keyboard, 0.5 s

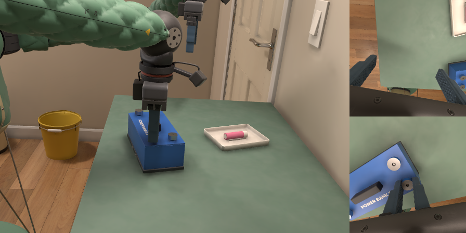R -23 331 715, -1 100 0, 0 0 -100, 18. L 62 208 1079, 0 100 0, -11 0 -99, 110. Camera 416, 3 38 93, 100 -7 0

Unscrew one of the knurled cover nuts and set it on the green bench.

R> r1 q58 x9
